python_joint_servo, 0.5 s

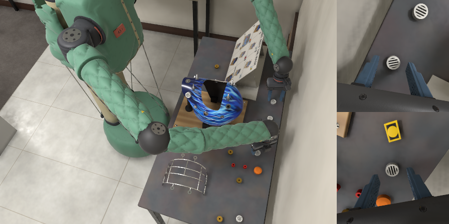R joints 86 30 -111 74 93 -67 90, 924 -187 762, -1 0 -100, 72 70 0, 50. L joints 94 28 -127 78 -68 42 -30, 918 138 757, 9 -26 -96, -94 -35 1, 50. Torso joints 671. Base. Camera 881 -822 2044, -30 44 -85, 90 43 -10
right.servo_j([1.501, 0.519, -1.933, 1.285, 1.621, -1.166, 1.569])
right.gripper.move(0.050)
left.servo_j([1.645, 0.480, -2.219, 1.360, -1.188, 0.735, -0.525])
left.gripper.move(0.050)
torso.move(0.671)
base.move(0.000, 0.000, 0.000)

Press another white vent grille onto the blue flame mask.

right.servo_j([1.494, 0.516, -1.933, 1.280, 1.614, -1.158, 1.570])
left.servo_j([1.645, 0.480, -2.218, 1.360, -1.188, 0.735, -0.526])
